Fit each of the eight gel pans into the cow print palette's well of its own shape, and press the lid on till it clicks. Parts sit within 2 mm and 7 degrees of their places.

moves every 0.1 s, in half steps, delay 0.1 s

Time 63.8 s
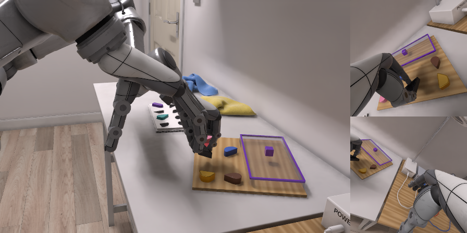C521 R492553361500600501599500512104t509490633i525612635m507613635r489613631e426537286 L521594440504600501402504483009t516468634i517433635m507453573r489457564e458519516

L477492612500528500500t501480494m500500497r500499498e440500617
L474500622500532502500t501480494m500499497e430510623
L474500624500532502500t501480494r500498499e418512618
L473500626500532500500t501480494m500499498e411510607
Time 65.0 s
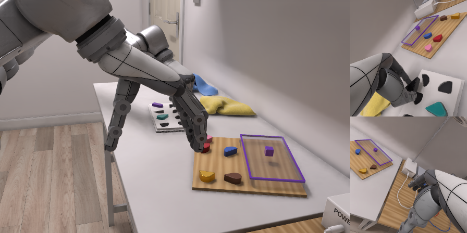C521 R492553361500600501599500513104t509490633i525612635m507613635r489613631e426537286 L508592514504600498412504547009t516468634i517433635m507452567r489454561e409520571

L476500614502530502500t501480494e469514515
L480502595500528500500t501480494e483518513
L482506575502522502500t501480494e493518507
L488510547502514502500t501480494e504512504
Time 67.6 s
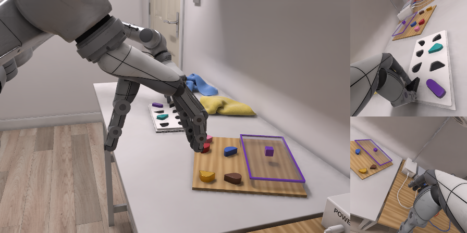C521 R492553361500600501599500512104t509490633i525612635m507613635r489613631e426536286 L503601545503600498430503571009t516468634i517433635m507452567r489454561e402527576

L498498500t500481494
Lt500481494
Lt501481494
Lt501481494
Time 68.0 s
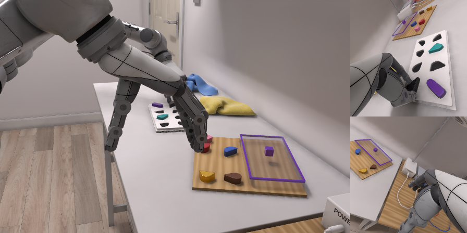C521 R492553361500600501599500512104t509490633i525612635m507613635r489613631e426536286 L503601545502600498430503571009t516468634i518433636m507452567r489454561e402527576

L498498500t501481494
Lt501481494
Lt501481494
Lt501481494
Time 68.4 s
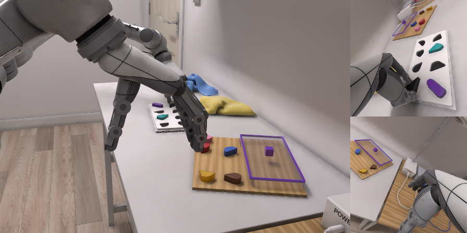C521 R492553361500600501599500512104t509490633i525612635m507613635r489613631e426536286 L503601545502600498430503571009t516468634i518433636m507452567r489454561e402527576

Lt501481494
Lt500490498i500510497
L496502498t500501500i500501500
Li500499500
hold
L498504500t500501500i501500500
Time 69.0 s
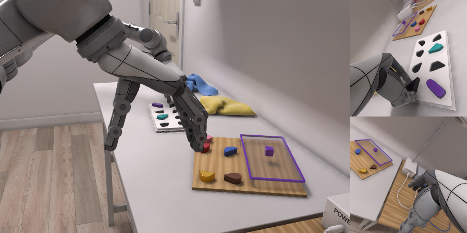C521 R492553361500600501599500512104t509490633i525612635m507613635r489613631e426536286 L503601544503600498430503571011t515469634i518431636m507452567r489454561e402527576

Lt500502500i501500500
Lt499506500i500496499m500500501
Lt498510500i499491499m500501506r500502505
Lt498512500i498489499m500502508r500501506
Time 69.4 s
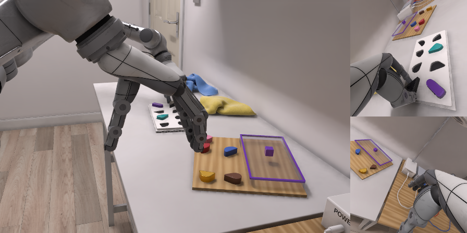C521 R492553361500600501599500512104t509490633i525612635m507613635r489613631e426536286 L503601544502600498430503571012t515469634i518430636m507452567r489454561e402527576

Lt498513501i498494500m500502508r500501506
Li499499500m500500506r500501506
L498500500t500502500m500499505
Lt501496500i500502500r500501503
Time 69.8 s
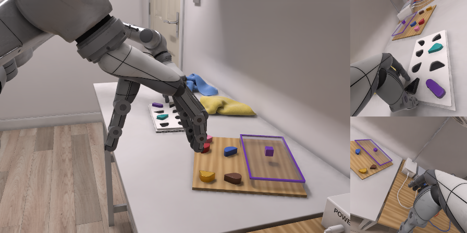C521 R492553361500600501599500512104t509490633i525612635m507613635r489613631e426536286 L503601544502600498430503571029t513482634i516421635m507454577r489455568e402528576

Lt501494500r500501502
hold
L498498500
Lt500495499i500506499r500500499
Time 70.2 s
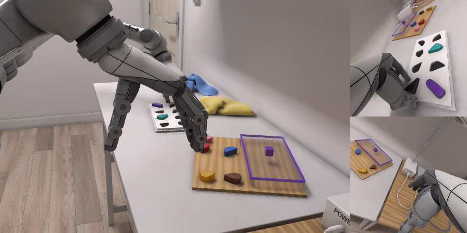C521 R492553361500600501599500512104t509490633i525612635m507613635r489613631e426536286 L503601544503600498430503571024t514477634i516421635m507453580r489457571e402528576

L500498502t501487498i501513498m500500497r500500497
L500490502t501482496i502517496
L498476500t500489498i501508498m500500496r500500497
L501462484t499505501i499489502m499500502r500500502
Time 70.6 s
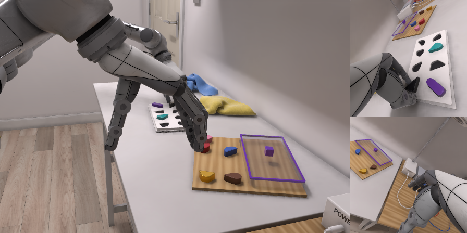C521 R492553361500600501599500513104t509490633i525612635m507613635r489613631e426536286 L503600545502600498430503571008t516467633i518434633m507453577r489457569e402528576

L505456466500502500500i498485503
L513460435500506500500t498512502i499489503
L524470402500508500500t499504500i499497500m500500502e546482478
L530482376500508500500e563480469
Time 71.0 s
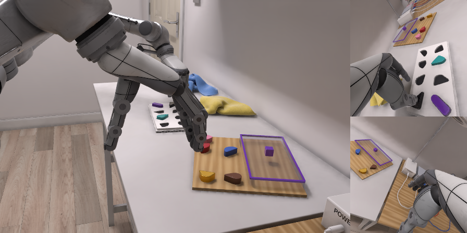C521 R492552361500600501599500512104t509490633i525612635m507613635r489613631e426536286 L505592536502600498432503573023t514477635i517421636m506453579r489457571e403525575

L531490364500510500500e571482464
L529494364500510498500e576486458
L529494364498510498500e578488452
L529496364498510500500e581490444
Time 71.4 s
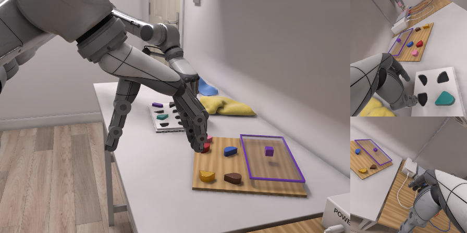C521 R492553361500600501599500512104t509490633i525612635m507613635r489613631e426536286 L511591508502600499437502578023t514477634i516422635m507453580r489457571e417521567

L530500362498510500500e584490437
L529504364498510498500e582492431
L527502368498510498500e578494428
L522500379498508498500e570498428
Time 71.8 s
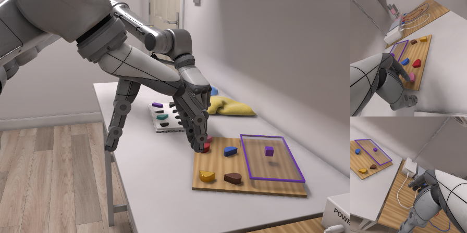C521 R492553361500600501599500512104t509490633i525612635m507613635r489613631e426536286 L517591479501600498443503582023t514477634i516422635m507453580r489457571e433518554

L521498393500508498500e560500431
L517502417498506498500e549504444
L513502443498504498500
L506508472
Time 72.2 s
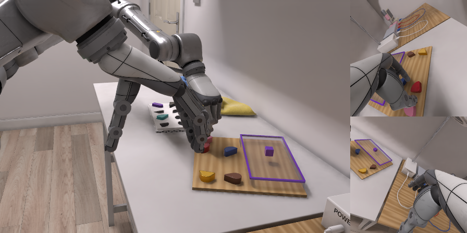C521 R492553361500600501599500512104t509490633i525612635m507613635r489613631e426536286 L522591458501600498447503585023t514477634i516422635m507453580r489457571e445517540

L501514492
L498512500
L498506502
hold
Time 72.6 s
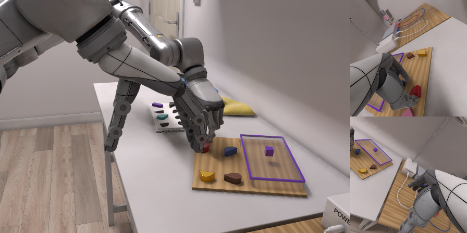C521 R492553361500600501599500513104t509490633i525612635m507613635r489613631e426536286 L522594456502600497447503585023t514477634i516422635m507453580r489457571e448518538

hold
hold
L500512502
L500524502
L500530502
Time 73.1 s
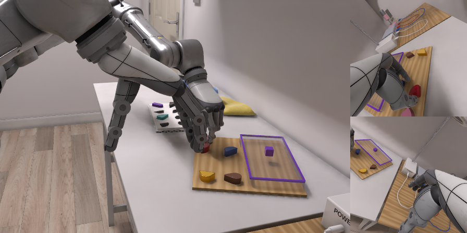C521 R492553361500600501599500512104t509490633i525612635m507613635r489613631e425536286 L523596456502600497447503585023t514477634i516422635m507453580r489457571e448519538

L500526502500502500500
L498518502
L498514502
hold
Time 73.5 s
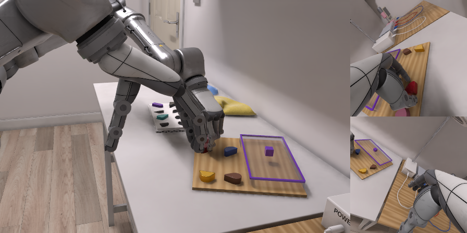C521 R492553361500600501599500512104t509490633i525612635m507613635r489613631e426536286 L523601456502600497448503586023t514477634i516422635m507453580r489457571e450522537

hold
hold
L496498500t500497500i500501500
Lt501494500i500504500
hold
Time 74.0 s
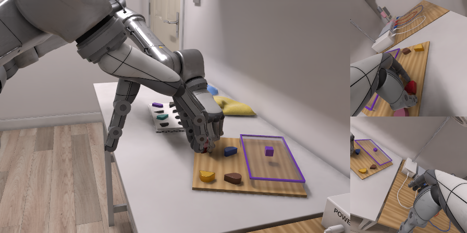C521 R492553361500600501599500512104t509490633i525612635m507613635r489613631e426536286 L523602456502600497448503585022t514476634i516422635m507453580r489457571e450523537

L498498502t501495500i500504500
Lt501496500i500504500
Lt501496500i500504500
Li500504500
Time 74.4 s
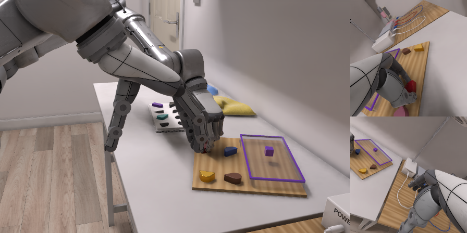C521 R492553361500600501599500512104t509490633i525612635m507613635r489613631e426536286 L523602456502600497448503585013t515469634i516426635m507453580r489457571e450523537

Li500503499
Lt500491497i501510497m500500498r500499498
Lt501483495i502517495m500500496r500500497
L498496502t502481494i503518495r500500497
L498488502t502481494i503518495m500500497r500500497
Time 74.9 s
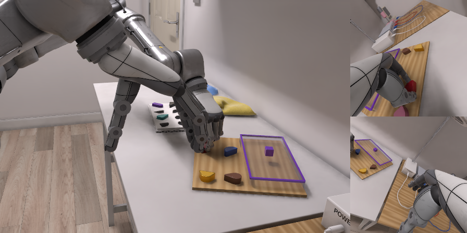C521 R492553361500600501599500512104t509490633i525612635m507613635r489613631e426536286 L523602456502600497448503585011t516468634i516428635m507453579r489456569e450523537

L498476502t502481494m500500497r500500497e498492498
L496466504t501481494m500500497r500500497e494486500
L491460513498498500500t501481494m500500497r500500497e487484507
L473462538500494500500t501481494m500500497r500499497
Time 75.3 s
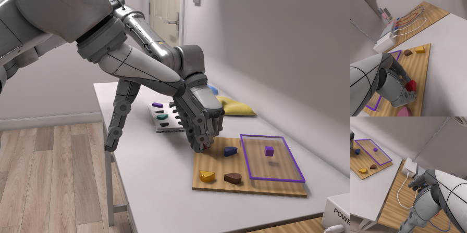C521 R492553361500600501599500512104t509490633i525612635m507613635r489613631e426536286 L523598456502600497448503585010t516467634i517429635m507453574r489457566e449520538

L452468566500490500500t501481494m500500497r500499497
L434480593500486500500t501482494m500500497
L425492606500482502500t502482494m500500497r500499498e411480577
L422498612500482502500t502482494m500499497e403486576
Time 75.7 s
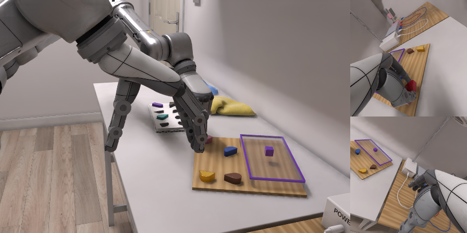C521 R492553361500600501599500513104t509490633i525612635m507613635r489613631e426536286 L515591468502600497443504582010t516467634i517429635m507453571r489456562e437515548

L422500612500482502500t502482494r500499499e400496574
L432506599502486502500t501482494r500498499e411506561
L445510578502488502500t501482494e428510544
L464516549502492502500t502482494e458510527
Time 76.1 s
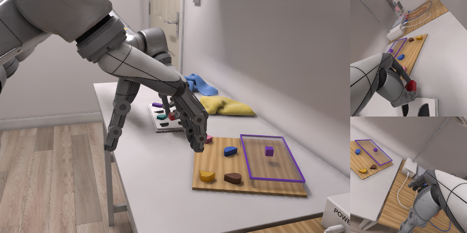C521 R492552361500600501599500512104t509490633i525612635m507613635r489613631e426536286 L500591491503600497433504574011t516467634i517428635m507452568r489454561e417513564

L480518526t502482494
L491522509500498502500t502482494
L498520502t502482494
L498512500t502482494
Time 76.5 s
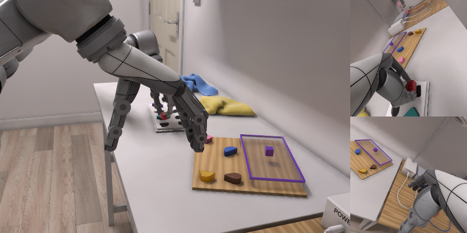C521 R492553361500600501599500512104t509490633i525612635m507613635r489613631e426536286 L495595498502600498430503571011t516467634i517428635m507452568r489453560e410515568

Lt502482494
Lt502482494
Lt502482494
Lt502482494i502519494
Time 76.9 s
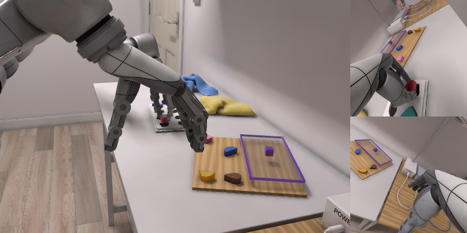C521 R492553361500600501599500513104t509490633i525612635m507613635r489613631e426536286 L495597498502600498430503571011t516467634i517428635m507452568r489453560e411516568

Lt502482494
Lt502482494
L500500498t502482494
Lt502482494
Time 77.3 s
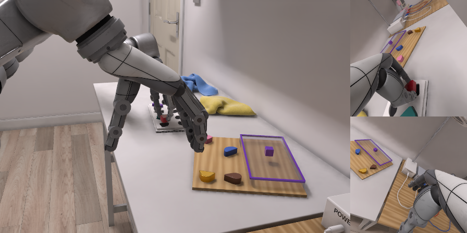C521 R492553361500600501599500512104t509490633i525612635m507613635r489613631e426536286 L495597498502600498430503571011t516467634i516429635m507452568r489453560e411516568

Lt502482494
Lt502482494
Lt502482494
L496500502500502498500t501482494
L496508502500506498500t501482494
L496514502500506498500t501482494
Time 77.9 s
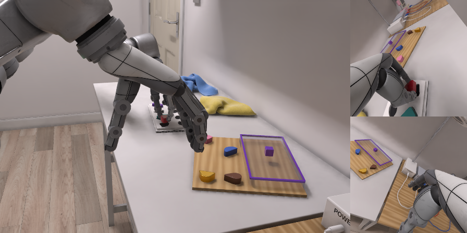C521 R492553361500600501599500512104t509490633i525612635m507613635r489613631e426536286 L495597498502600498430503572011t516467634i516429635m507452568r489453560e411516568

L498514500500504500500t501482494
L498512500t501482494
L498512500t501482494
L498508500t501482494
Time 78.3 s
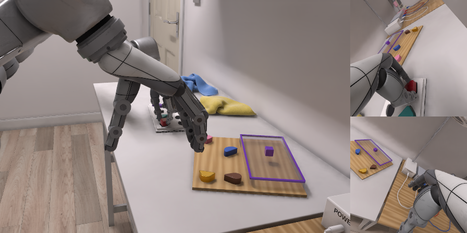C521 R492553361500600501599500512104t509490633i525612635m507613635r489613631e426536286 L495600498502600498433503574011t516467634i516429635m507452568r489453560e412517568

L498504500t501481495i503518495
Lt501482495
Lt501482495
Lt501481494
Lt500490498i501509498
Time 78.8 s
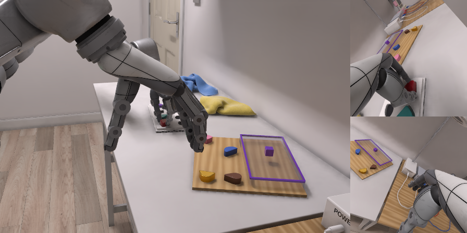C521 R492553361500600501599500512104t509490633i525612635m507613635r489613631e426536286 L495601498502600498432503574011t516468634i516429635m507452568r489453560e412518568

L496504500t500499500i499500500
L496502500t500501500i500499500
hold
Lt500501500i501500500
L496502502t500501500i500499500
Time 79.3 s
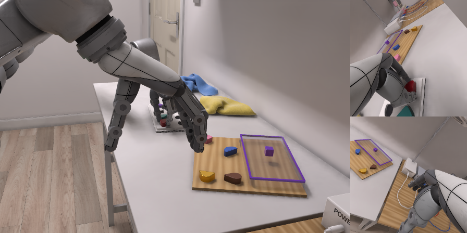C521 R492553361500600501599500512104t509490633i525612635m507613635r489613631e426536286 L495601497502600498432503574013t515469634i516427635m507452568r489453560e412518568

Lt499505500i500496500
Li500496500
L498492500t499506500
L498480500t499506501i500501500
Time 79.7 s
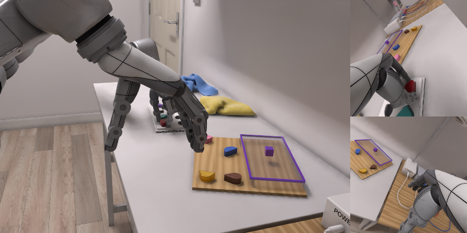C521 R492553361500600501599500512104t509490633i525612635m507613635r489613631e426536286 L494601497502600498432503574016t515470633i516424635m507452568r489453560e412518568

L501466490500504498500m500501502r500501502
L506458470500510500500t500501500i500501500m500501506r500503506
L519460441500520500500i500499500m500502508r500503507e545478468
L531470414500530500500m500501508r500502507e574486452
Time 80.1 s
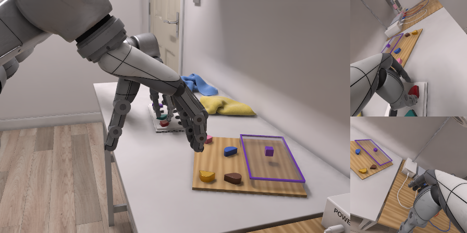C521 R492552361500600501599500512104t509490633i525612635m507613635r489613631e426536286 L495595495502600498435503576021t514476634i516425635m507453570r489454562e413516567

L537484393500536500500m500500503r500501505e593500441
L538494383500540500500m500500502r500500504e602516434
L536498381500540500500m500500502e602526428
L536496379500540500500e599536422
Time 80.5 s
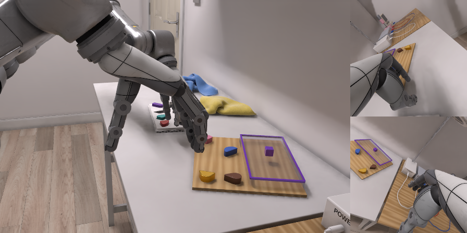C521 R492553361500600501599500512104t509490633i525612635m507613635r489613631e426536286 L502592474501600498455503589021t514475634i516423635m507454577r489457570e430515555

L536494379498540500500m500500502e597542414
L540496379498542500500m500499502e594548405
L544496379498540498500e589550395
L544498377498540498500e582554380
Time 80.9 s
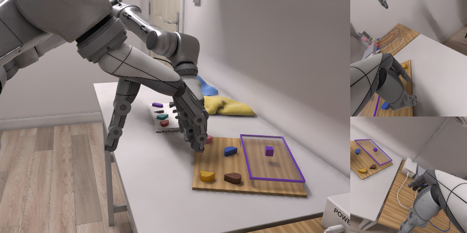C521 R492553361500600501599500512104t509490633i525612635m507613635r489613631e426536286 L510591449500600497484503599021t514475634i516423635m507454579r489456571e449522538

L539498387498536498500e568550377
L534498404500532498500e552544384
L526502432500524498500e536534405
L516506455498516500500
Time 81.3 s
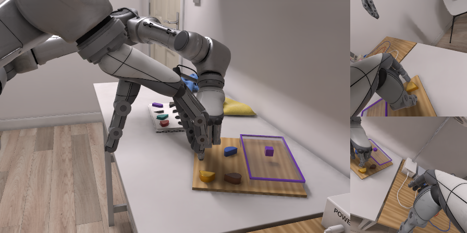C521 R492553361500600501599500512104t509490633i525612635m507613635r489613631e426537286 L519591425499600497510503599021t514475634i516423635m507453580r489456571e463532513

L506510478498508500500
L500514494
L500512502500500498500
hold
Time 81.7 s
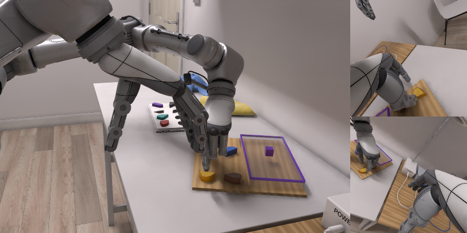C521 R492553361500600501599500512104t509490633i525612635m507613635r489613631e426537286 L521593419499600497518504598021t514475634i516423635m507453580r489456571e466536504

hold
hold
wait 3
L496498504
hold
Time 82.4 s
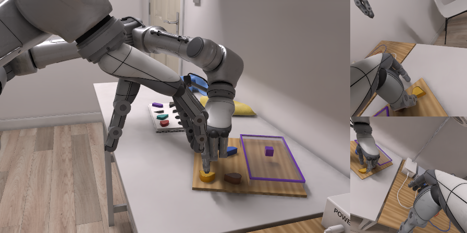C521 R492553361500600501599500512104t509490633i525612635m507613635r489613631e426537286 L521594419499600497518503598021t514475634i516423635m507453580r489456571e466537504

hold
hold
L498510502
L498522502
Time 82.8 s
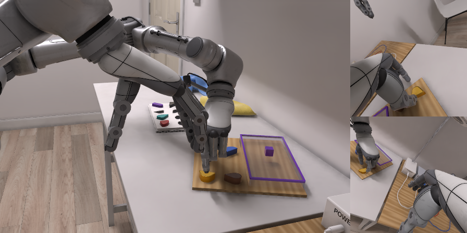C521 R492553361500600501599500512104t509490633i525612635m507613635r489613631e426537286 L521594419499600497518503598021t514475634i516423635m507453580r489456571e466537505

L498528502
L498524502
L498518502
L498512502
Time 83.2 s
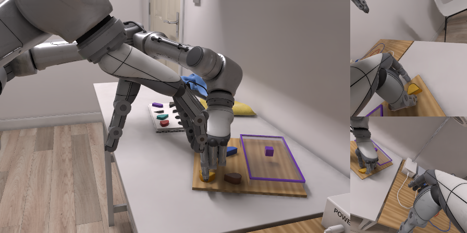C521 R492553361500600501599500512104t509490633i525612635m507613635r489613631e426537286 L521600419499600497518503598021t514475634i516423635m507453580r489456571e467540505

L498506502
hold
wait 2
Lt500498500i500503500
Lt501496500i500504500
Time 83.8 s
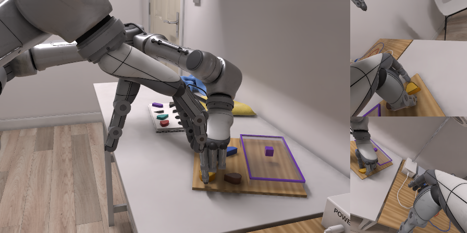C521 R492553361500600501599500512104t509490633i525612635m507613635r489613631e426537286 L521601419499600497518503598021t514475634i516423635m507453580r489456571e467541505

Li500504500
Li500505500
Lt501497501i500505500
Li500505500
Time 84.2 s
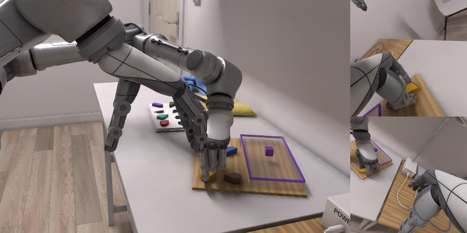C521 R492553361500600501599500512104t509490633i525612635m507613635r489613631e426537286 L521601419499600497518503598015t515471634i517428635m507453580r489456571e467541505

Lt500497500i500505500
Lt501495500i500505500
L498494500t500496499i500504499
L498484500t501488497i502511497m500500498r500500498e501488492
L496472502t502481494i503518493m500500496r500500497
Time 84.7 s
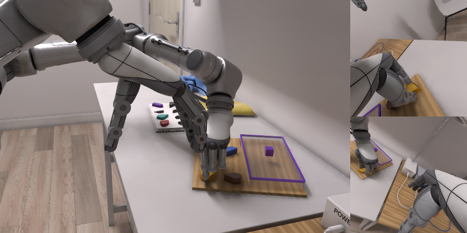C521 R492553361500600501599500512104t509490633i525612635m507613635r489613631e426537286 L521601419499600497518503598011t515469635i516431636m507453580r489456571e467541505

L496462506t502479493i503519493r500500497
L490462523500496500500t502479494i503520493m500500497r500500497
L484464551500490500500t502479493m500500497r500500497
L473474582500482500500t502479494m500500497r500500497e469468584
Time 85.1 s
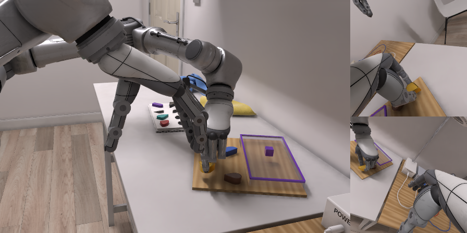C521 R492553361500600501599500512104t509490633i525612635m507613635r489613631e426536286 L520595420499600497517503598009t516468634i516433635m507453576r489456568e466536507

L467486606500478500500t502479494m500500497r500500497e455468605
L462494619500476500500t502480494m500500497r500499497e445474612
L462496625500474500500t502480494m500500497r500499497e437478611
L460498625500474502500t501480494m500500497r500499497e429482606
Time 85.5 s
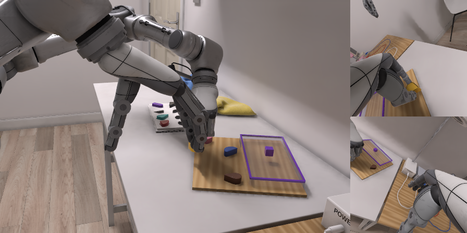C521 R492552361500600501599500513104t509490633i525612635m507613635r489613631e426536286 L515591440501600497503503600009t516467634i516432635m507453573r489456564e457529528

L460498625500474502500t501480494m500500497r500499498e424484598
L458500625500474502500t501480494m500499497e418486590
L459500627500474502500t501480494r500499499e415490583
L462498625500474502500t501480494e414492575
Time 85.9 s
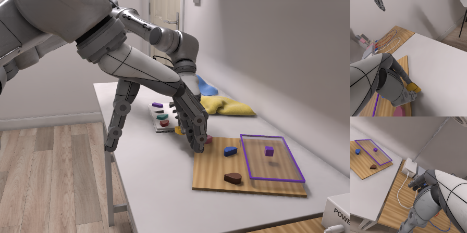C521 R492553361500600501599500513104t509490633i525612635m507613635r489613631e426537286 L507592466501600496483504599009t516467634i516432635m507452569r489454561e440525550

L464502623500474500500t501480494e412496567
L464502623502474500500t501480494e413500561
L466500624502474502500t501480494e413502553
L466498624500474502500t501480494e414502545
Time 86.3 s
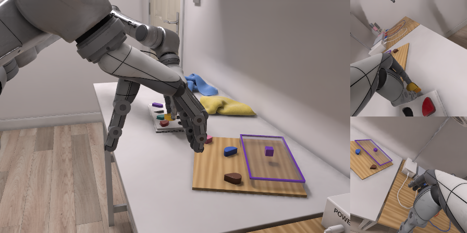C521 R492553361500600501599500513104t509490633i525612635m507613635r489613631e426536286 L500592492502600496465504594009t516467634i516432635m507452568r489454560e421524566

L464498619500476502500t501480494e417504537
L469500608502478500500t501480494e427504528
L475504588502482500500t501480494e444504519
L483510561502486500500t501480494
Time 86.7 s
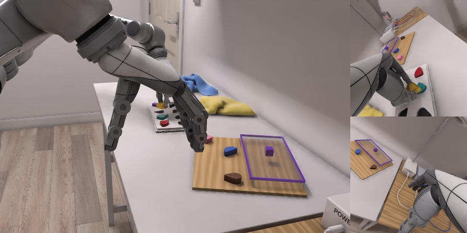C521 R492552361500600501599500513104t509490633i525612635m507613635r489613631e426536286 L493592517502600496449504586009t516467634i516432635m507452568r489454560e403524574

L489514535t501480494
L495518516t501480494
L498518504t501480494
L498514500500498500500t501480494
